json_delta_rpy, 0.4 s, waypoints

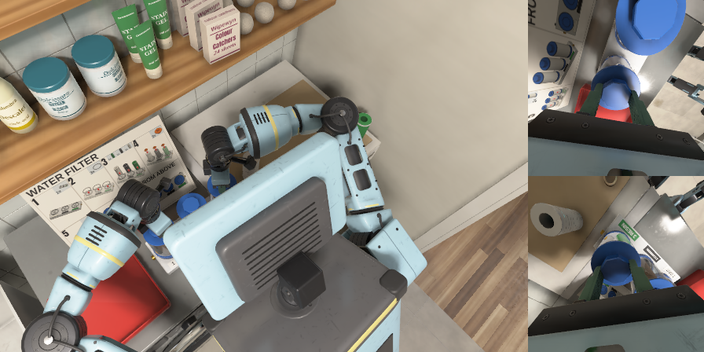R 488 -105 190, 0 0 -100, -82 58 0, 46. L 489 119 190, 0 0 -100, -99 -17 0, 46. Base. Camera 85 157 1164, 31 -34 -89, -66 -75 6

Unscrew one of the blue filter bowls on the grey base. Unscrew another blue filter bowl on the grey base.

{"right": {"position": {"x": -0.1, "y": 0.0, "z": 0.1}, "rotation": {"roll": 0.0, "pitch": 0.0, "yaw": 49.6}, "grip": 0.33}, "left": {"position": {"x": -0.4, "y": 0.8, "z": 0.0}, "rotation": {"roll": 0.5, "pitch": -0.1, "yaw": 49.6}, "grip": 0.33}, "base": {"forward": -0.1, "left": 0.0, "turn_left": 0.0}}
